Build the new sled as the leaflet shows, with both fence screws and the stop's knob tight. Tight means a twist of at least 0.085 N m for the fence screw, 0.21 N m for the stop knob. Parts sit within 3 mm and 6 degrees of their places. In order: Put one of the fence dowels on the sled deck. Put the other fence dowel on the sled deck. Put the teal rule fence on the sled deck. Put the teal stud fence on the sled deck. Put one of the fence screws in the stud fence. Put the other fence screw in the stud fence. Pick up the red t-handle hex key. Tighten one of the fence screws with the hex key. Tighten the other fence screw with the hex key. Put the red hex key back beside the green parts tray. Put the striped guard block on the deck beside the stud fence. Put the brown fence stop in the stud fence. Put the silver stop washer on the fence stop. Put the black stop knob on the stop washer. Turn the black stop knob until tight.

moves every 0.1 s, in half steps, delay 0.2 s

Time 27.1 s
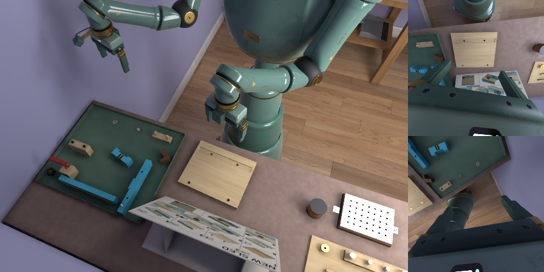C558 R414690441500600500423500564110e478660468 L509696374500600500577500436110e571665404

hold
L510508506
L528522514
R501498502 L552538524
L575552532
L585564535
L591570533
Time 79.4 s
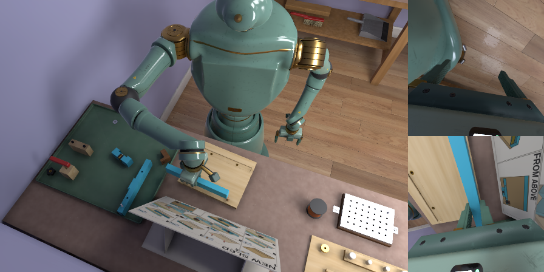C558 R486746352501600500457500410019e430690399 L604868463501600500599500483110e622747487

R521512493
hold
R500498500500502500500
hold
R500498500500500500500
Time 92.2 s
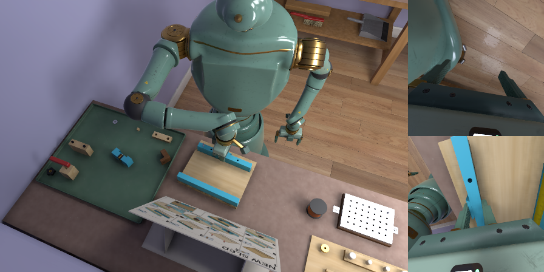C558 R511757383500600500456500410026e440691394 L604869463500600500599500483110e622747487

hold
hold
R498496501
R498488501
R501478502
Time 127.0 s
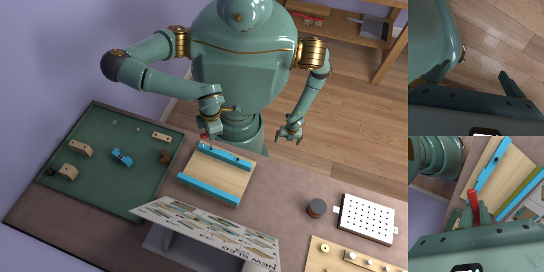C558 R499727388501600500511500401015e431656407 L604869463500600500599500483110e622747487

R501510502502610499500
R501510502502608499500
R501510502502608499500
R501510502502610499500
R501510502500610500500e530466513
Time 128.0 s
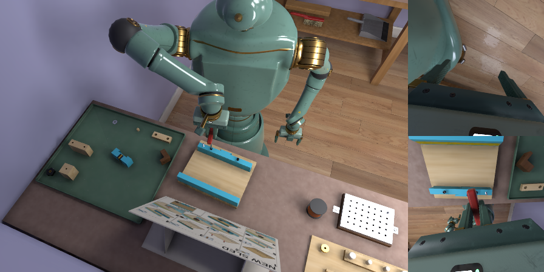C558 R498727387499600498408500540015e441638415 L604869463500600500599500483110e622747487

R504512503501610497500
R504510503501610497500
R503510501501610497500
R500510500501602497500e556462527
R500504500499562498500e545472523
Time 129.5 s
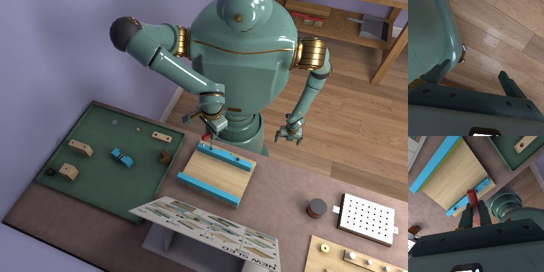C558 R499727388499600499431501573015e442637415 L604868463500600500599500483110e622747487

R498500501500386500500
R500500500500386500500
R500500500500386500500
R498500501501384502500
R498500501501384502500
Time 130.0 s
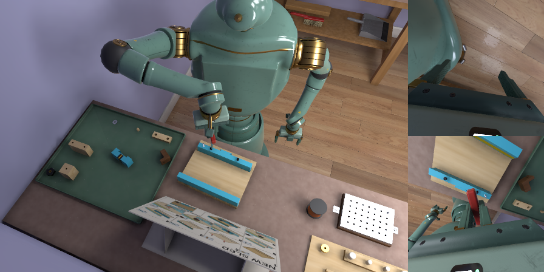C558 R499727388501600499404501471015e432652409 L604868463500600500599500483110e622747487

R500500500500386500500
R499500498500386500500
R498498501500384500500
R501498502500384500500
R500500500498384501500
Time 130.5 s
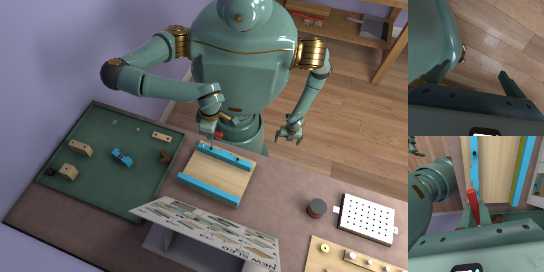C558 R499727388501600501495501400015e427668404 L604869463500600500599500483110e622747487

R500502500500386500500
R501502502500386500500
R501500502500384500500
R501500502500384500500
R500500500500386500500
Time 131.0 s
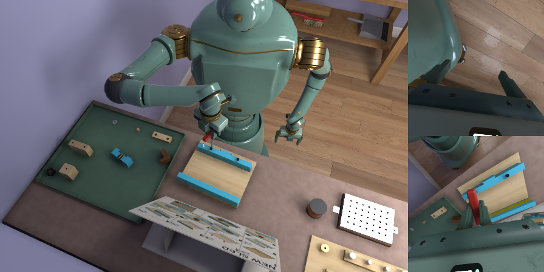C558 R499727388500600501582501442015e428678401 L604869463500600500599500483110e622747487

R500500500500386500500
R501500502500392500500
R503504501500434500500
R501508502500478500500e504522498
R501508502
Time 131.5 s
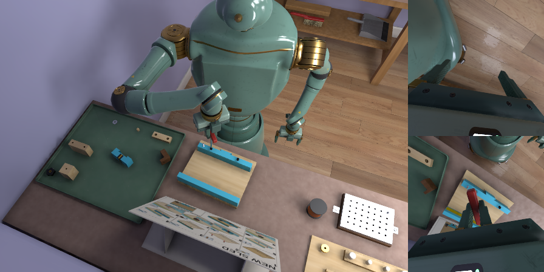C558 R499727388499600501590501543015e430690399 L604869463500600500599500483110e622747487

R501510502
hold
R500512500
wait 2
R500512500499550498500
R500512500499598498500
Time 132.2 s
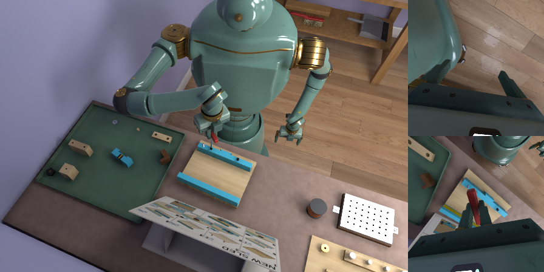C558 R499727388499600501589501545015e431691399 L604869463500600500599500483110e622747487

R500512500500612500500e489468506
R499512498503612501500e492468507
R498512501502614499500e493466508
R499512503500614500500
R499512503502614499500
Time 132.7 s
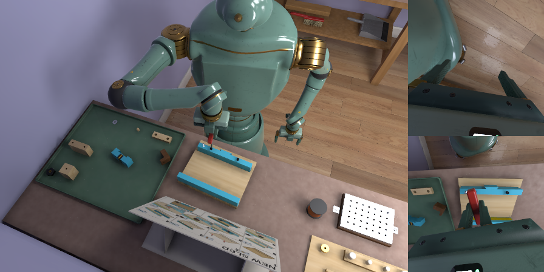C558 R499727388500600501595500469015e429683400 L604869463500600500599500483110e622747487

R498512501504614498500
R499512503504614498500
R502514504502614499500
R502512504503614501500
R501512502504614498500e505470509
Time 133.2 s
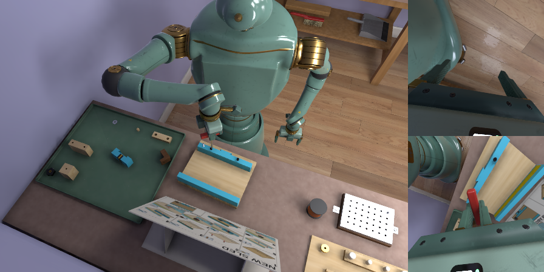C558 R499727387501600500519499402015e427670404 L604869463500600500599500483110e622747487

R501512502503614496500
R502512504501614497500
R502512504502614499500
R502512504503614496500
R501512502503614496500
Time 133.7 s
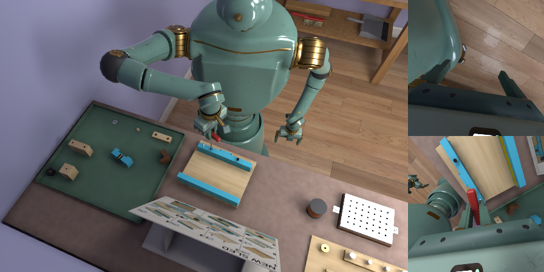C558 R499727388500600498423499436015e430658407 L604869463500600500599500483110e622747487

R503514501503614496500
R503514501503614496500
R504514503501614497500
R503514501501616497500
R503514501500616496500
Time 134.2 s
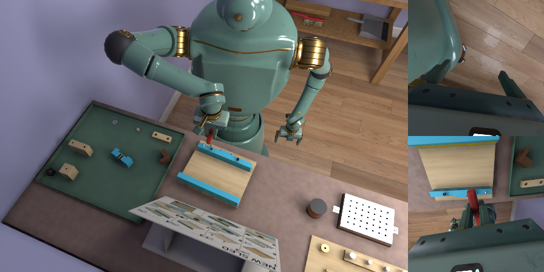C558 R498727388499600498407499537015e437644412 L604869463500600500599500483110e622747487

R502514499500614496500
R502512499500606496500
R502508499501566497500
R500504500499524498500
R500502500
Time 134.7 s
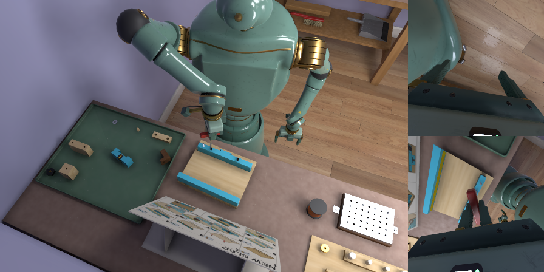C558 R499728388498600499485500599015e448632418 L604869463500600500599500483110e622747487

R500498500501496497500
R500498500501454497500
R499498498500408500500
R498500501500388500500
R500500500500386500500
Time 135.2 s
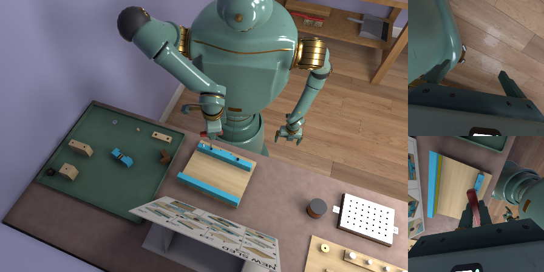C558 R499727388499600499479500598015e446633418 L605869463500600500599500483110e622747487

R500498500500386500500
R499498503500386500500
R498500501500386500500
R498500501500386500500
R498500501500384500500
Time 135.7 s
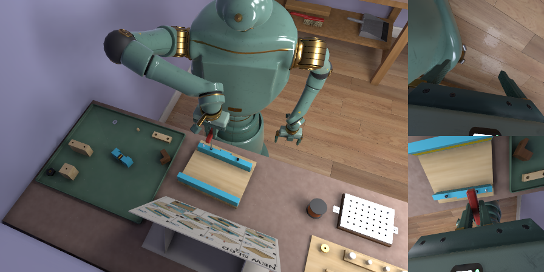C558 R499727388500600498404501526015e435646411 L604868463500600500599500483110e622747487

R498500501500384500500
R500500500500386500500
R500502500500386500500
R500502500498384501500
R500500500498384501500
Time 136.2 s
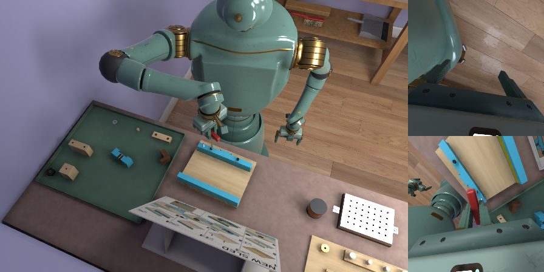C558 R499727388502600500434501425015e428661406 L604868463500600500599500483110e622747487

R502500499500386500500
R502500499500386500500
R502500499498384501500
R503500501498384501500e508550486
R503500501500386500500
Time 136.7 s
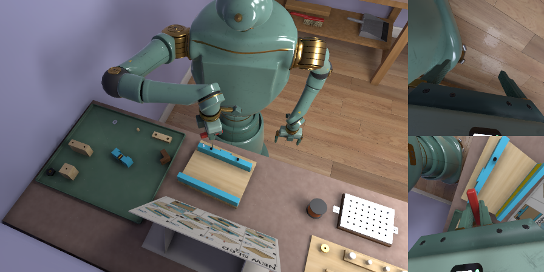C558 R499727388502600501537500407015e427673403 L604869463500600500599500483110e622747487

R500500500500386500500
R500500500500384500500
R502500499498384501500e515548490
R503500501498386501500
R500500500500394500500e507518496
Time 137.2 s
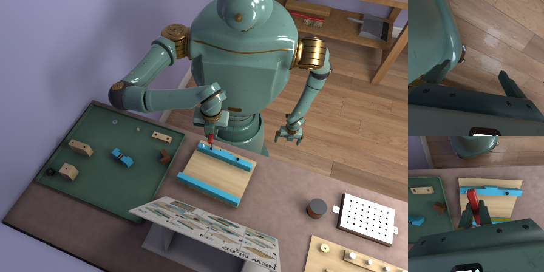C558 R499727388500600502600500493015e429686400 L604869463500600500599500483110e622747487

R498504501500434500500
R498508501500478500500e496498502
R498510501e495496503
R500512500e498504501
hold
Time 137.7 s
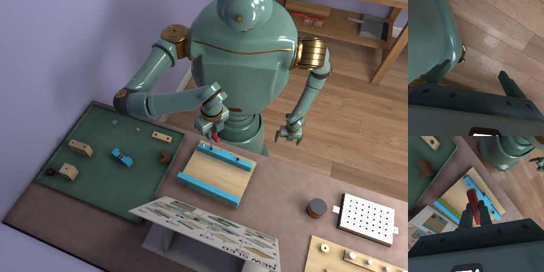C558 R499728388499600501578500562015e431691399 L604868463500600500599500483110e622747487

hold
R498512501
hold
R498512501500510500500
R498512501500548500500
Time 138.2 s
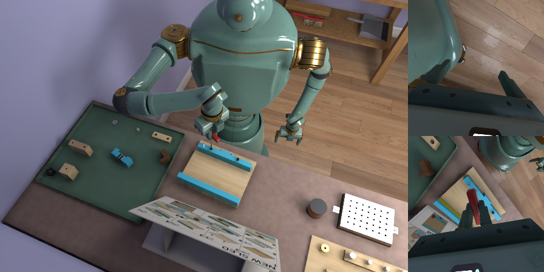C558 R499728388499600501578500562015e430691399 L604869463500600500599500483110e622747487

R498512501500588500500
R498512501503608501500
R498512501503612501500e492468507
R499512503503612501500
R499512503503612501500
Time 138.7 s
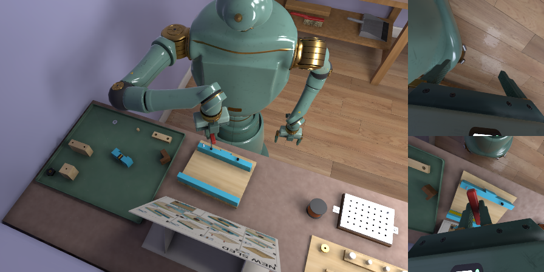C558 R499728387500600501600500501015e428682401 L604869463500600500599500483110e622747487

R500514504502610499500
R500514504502610499500
R500514504504612498500
R499514503504612498500
R499514503504612498500e500472509
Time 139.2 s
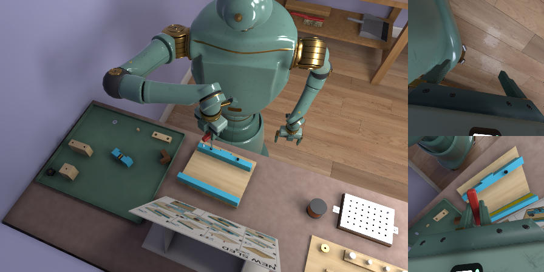C558 R499728388500600500552499414015e428669404 L604869463500600500599500483110e622747487

R502514504502612499500
R502514504502612499500
R501514502504612498500
R501514502504612498500
R501514502502612499500
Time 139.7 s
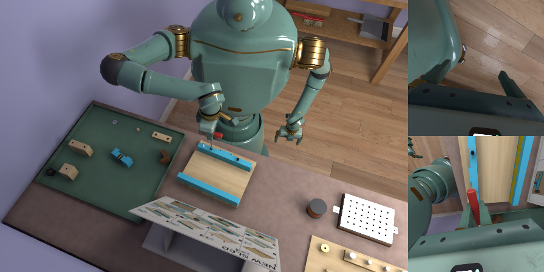C558 R499728388501600499461499408015e429660406 L604869463500600500599500483110e622747487

R501514502502612499500
R501514502501612497500
R501514502501610497500
R502514499502610499500
R502514499504612498500
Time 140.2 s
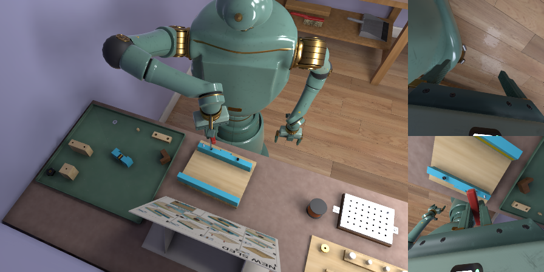C558 R499728388500600498401500488015e435647411 L604869463500600500599500483110e622747487

R500514500501614497500e524476510
R501514502499612498500e523480508
R501514502501612497500e534472513
R501514502501612497500e545466519
R500514500501604497500e545468519
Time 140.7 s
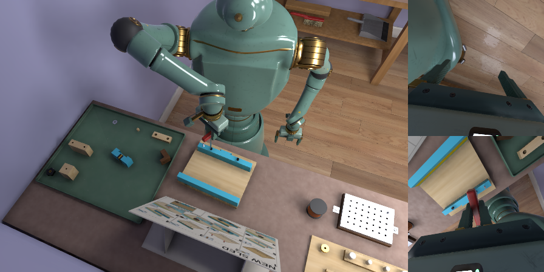C558 R499728388498600498440500580015e443637415 L604869463500600500599500483110e622747487

R500510500501566497500
R500504500
R500502500
R500498500500494500500
R500498500500454500500
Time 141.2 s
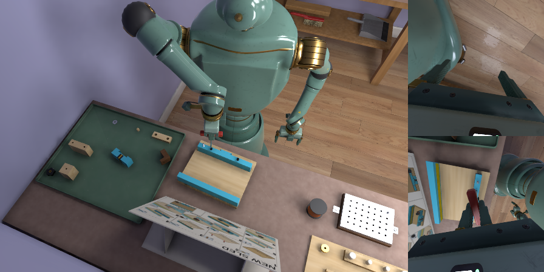C558 R499728388498600499505501600015e451630420 L604869463500600500599500483110e622747487

R500498500500410500500
R497498499500390500500
R497498499502386499500
R501500502502384499500
R501502502500384500500
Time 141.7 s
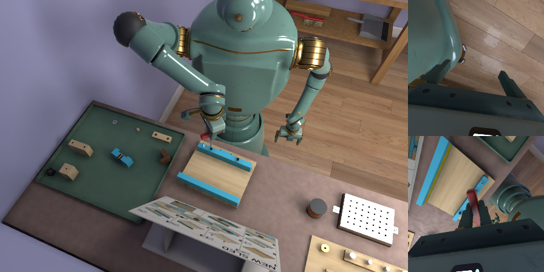C558 R499727388499600499440500580015e440639414 L604868463500600500599500483110e622747487

R500500500500386500500
R500500500500386500500
R500500500500386500500
R498500501500386500500
R499502503500384500500
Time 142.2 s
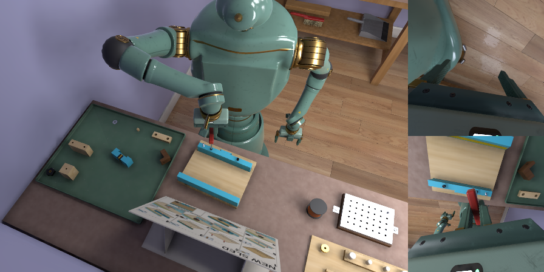C558 R499727388501600499400501493015e433650409 L604868463500600500599500483110e622747487

R499502503500384500500
R500500500500386500500
R499500498500386500500
R499500498498384501500
R500500500498384501500
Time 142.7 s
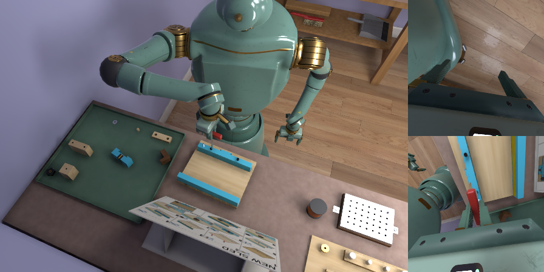C558 R499727388502600500472501404015e427667404 L604869463500600500599500483110e622747487

R501500502500386500500
R500500500500386500500
R501500497500384500500
R502500499500384500500
R502500499500386500500
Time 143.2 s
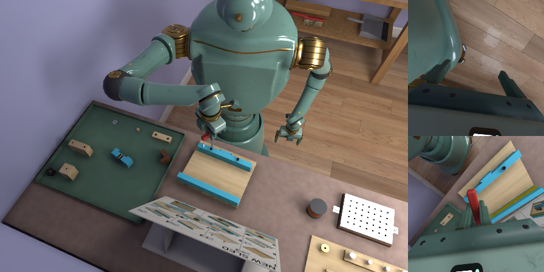C558 R499727388501600501566500425015e427676402 L604869463500600500599500483110e622747487

R501500502498386501500
R501502502498384501500
R501502502500392500500e512548493
R501504502500434500500
R501508502
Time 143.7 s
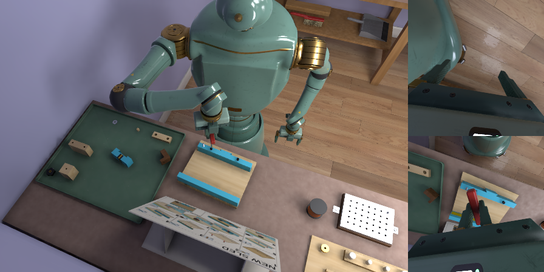C558 R499728388499600501593501536015e430691399 L604869463500600500599500483110e622747487

R501512502500498500500
R503514501
R502516499
R500516500
hold
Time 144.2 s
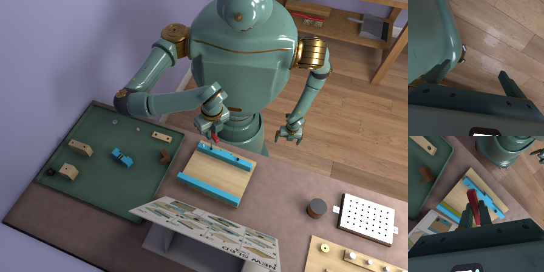C558 R499728388498600500584501554015e431692399 L604869463500600500599500483110e622747487

hold
R500516500502550499500
R500516500500598500500
R499516503500614500500e489468506
R497516504502616499500e486474508
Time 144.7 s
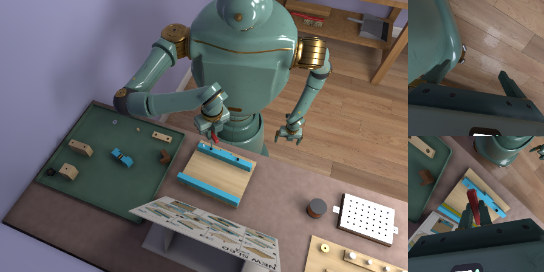C558 R499728388499600501595501531015e430688399 L604869463500600500599500483110e622747487

R497516504504616498500
R499516503504618498500
R499514503503618501500
R499514503504616500500
R501514502504616498500e498472508
